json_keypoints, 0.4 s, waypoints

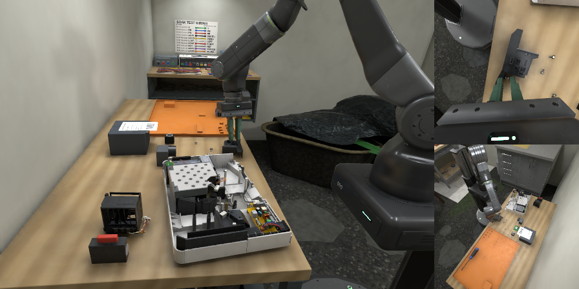R 444 -307 37, -6 15 -99, 94 35 -1, 15. Camera 566 523 379, -7 -91 -41, -100 6 5
{"arm": {"points": [450.8, -324.3, 155.9, 427.1, -312.7, 37.5, 460.1, -300.5, 37.3]}}

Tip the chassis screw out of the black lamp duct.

{"arm": {"points": [450.5, -324.5, 153.1, 426.8, -313.2, 34.6, 460.6, -300.7, 34.5]}}
